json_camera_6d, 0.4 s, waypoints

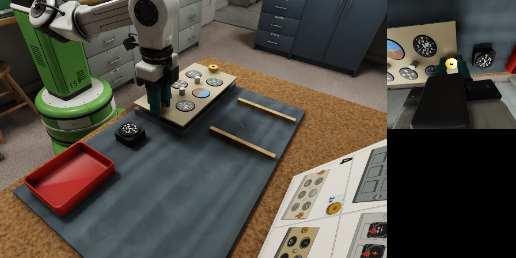R -82 -59 602, -4 75 66, -48 57 -67, 29. Camera 421, 4 -75 -66
{"arm": {"position": [-0.082, -0.059, 0.602], "rotation": [0.877, 0.340, -0.338, -0.478, 0.566, -0.672], "gripper": 0.029}}

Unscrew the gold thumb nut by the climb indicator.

{"arm": {"position": [-0.082, -0.059, 0.602], "rotation": [0.995, 0.088, -0.050, -0.096, 0.648, -0.755], "gripper": 0.025}}
